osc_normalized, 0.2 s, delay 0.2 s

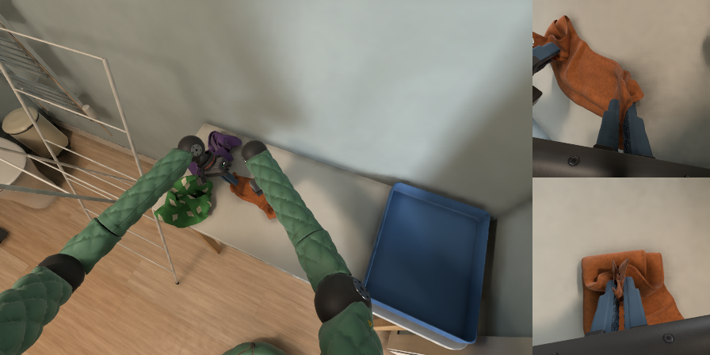R 724 171 31, -27 -43 -86, -85 52 0, 7. L 727 346 47, 7 -56 -83, -10 82 -56, 7. Base. Camera 368 -44 953, 41 27 -87, 43 -90 -8

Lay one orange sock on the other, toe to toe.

[0.013, 0.022, 0.000, 0.008, -0.006, 0.033, 0.78, 0.000, -0.002, 0.001, 0.000, 0.000, 0.000, 0.87, 0.000, 0.000, 0.000]
